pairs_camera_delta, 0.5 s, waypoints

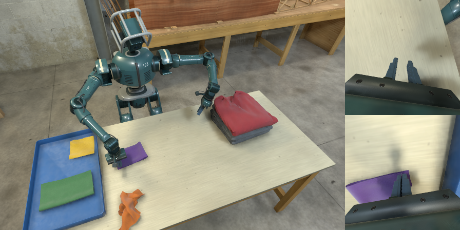R -323 305 1270, 4 70 71, -91 32 -28, 2. L 187 -20 1465, -40 75 54, 14 -53 84, 26. Base. Camera 1938, 0 -71 -70

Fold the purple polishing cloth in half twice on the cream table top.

R: position x=+0 y=+10 z=+8 grip=+15 | L: position x=+0 y=+0 z=+0 | base forward=+0 left=+0 turn_left=+0.0
